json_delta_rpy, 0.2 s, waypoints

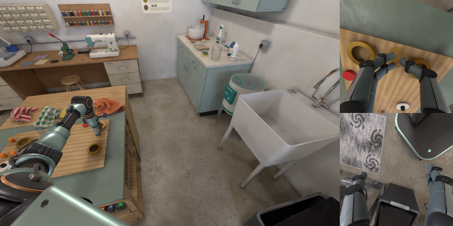R 52 -300 640, -18 -4 -98, 61 78 -15, 126, tips 0 -75 146, 12 74 147, -12 74 147. L 449 625 932, 0 0 -100, -69 -73 0, 7, tips 0 15 145, 12 -11 147, -12 -7 146. Base. Camera 129 32 1588, 67 26 -69, 37 -93 0

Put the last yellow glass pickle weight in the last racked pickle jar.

{"right": {"position": {"x": -0.6, "y": -0.1, "z": -0.1}, "rotation": {"roll": 0.1, "pitch": -0.1, "yaw": 0.0}, "thumb": {"thumb_x": 0.0, "thumb_y": 0.1, "thumb_z": 0.0}, "index": {"index_x": 0.0, "index_y": -0.1, "index_z": 0.1}, "middle": {"middle_x": 0.0, "middle_y": -0.1, "middle_z": 0.1}}, "left": {"position": {"x": -12.8, "y": -43.9, "z": 28.6}, "rotation": {"roll": -0.1, "pitch": 0.0, "yaw": -3.5}, "grip": 0.00, "thumb": {"thumb_x": 0.0, "thumb_y": -13.0, "thumb_z": -6.0}, "index": {"index_x": 0.0, "index_y": 13.0, "index_z": -6.0}, "middle": {"middle_x": 0.0, "middle_y": 9.0, "middle_z": -4.0}}, "base": {"forward": -0.2, "left": 0.0, "turn_left": 0.0}}
